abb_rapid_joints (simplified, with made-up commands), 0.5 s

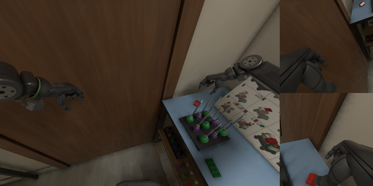R joints 80 63 -80 69 123 -72 -42, 548 -358 122, -22 21 -95, 69 72 0, 30, tips 13 10 104, 13 69 105, 5 37 62, -8 34 55, -18 33 50. L joints 114 87 -99 138 87 -64 24, 392 249 203, 0 0 -100, -87 50 0, 28, tips 12 -11 104, 12 -68 105, 5 -36 62, -8 -33 55, -18 -32 50. Torso joints 637. Base. Head 0 46. Camera 134 0 528, 70 0 -72, 0 -100 0
T_ROB_R: MoveAbsJ [80.3,63.1,-80.4,68.7,122.8,-72.0,-41.7], v10, fine, tool0;
T_ROB_R: g_MoveTo 29.9;
T_ROB_R: Set_thumb [12.7,10.1,104.1];
T_ROB_R: Set_index [13.0,68.5,105.1];
T_ROB_R: Set_middle [5.3,36.7,62.0];
T_ROB_R: Set_ring [-8.4,34.0,55.4];
T_ROB_R: Set_little [-18.1,32.5,50.1];
T_ROB_L: MoveAbsJ [113.8,87.3,-99.3,138.1,87.2,-64.4,23.9], v10, fine, tool0;
T_ROB_L: g_MoveTo 28.3;
T_ROB_L: Set_thumb [12.5,-11.2,104.1];
T_ROB_L: Set_index [12.3,-67.9,104.9];
T_ROB_L: Set_middle [5.3,-36.3,62.4];
T_ROB_L: Set_ring [-8.5,-33.3,55.2];
T_ROB_L: Set_little [-18.1,-32.4,49.9];
Set_torso [636.9];
Set_base [0.0,0.0,0.0];
Set_head [-0.1,45.8];

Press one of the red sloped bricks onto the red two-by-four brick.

T_ROB_R: MoveAbsJ [75.8,59.9,-84.2,62.9,127.1,-69.4,-51.4], v150, fine, tool0;
T_ROB_R: g_MoveTo 30.3;
T_ROB_R: Set_thumb [12.7,9.9,104.1];
T_ROB_R: Set_middle [5.3,36.4,61.3];
T_ROB_R: Set_little [-17.8,33.0,49.7];
T_ROB_L: MoveAbsJ [114.0,87.3,-99.0,138.0,87.6,-64.7,23.9], v10, fine, tool0;
T_ROB_L: g_MoveTo 28.2;
T_ROB_L: Set_thumb [12.4,-11.4,104.1];
T_ROB_L: Set_index [12.7,-68.1,105.1];
T_ROB_L: Set_middle [5.4,-36.1,62.2];
T_ROB_L: Set_ring [-8.5,-33.3,54.6];
T_ROB_L: Set_little [-17.7,-32.5,49.3];
Set_torso [634.9];
Set_base [-0.2,-0.1,0.0];
